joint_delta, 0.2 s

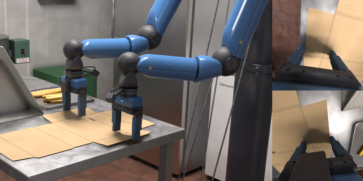R joints -4 22 68 1 -91 -12, 569 -181 24, -1 2 -100, 26 -96 -2, 83. L joints -16 11 84 1 -94 -148, 491 90 21, 0 -2 -100, 27 -96 2, 83. Torso joints 818. Base. Camera 1125 1331 512, -46 -85 -25, -89 46 4

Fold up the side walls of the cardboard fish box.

R492495530511474504497 L494507517511483506497 B500500500
